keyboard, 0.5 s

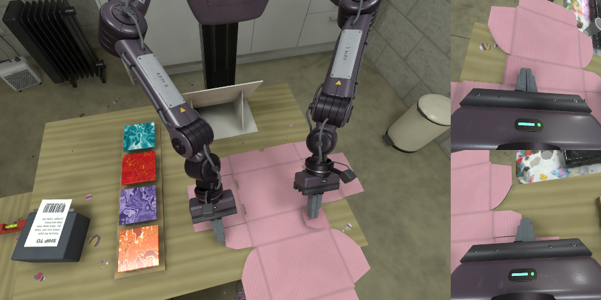R -6 652 114, 20 76 -62, -97 7 -23, 0. L 248 644 175, 1 73 -68, -95 -21 -24, 0. Base. Camera 668, 1 86 50, 100 -1 0

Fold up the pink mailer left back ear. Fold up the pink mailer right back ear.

R> d1 r16 i5 l19 L> z5
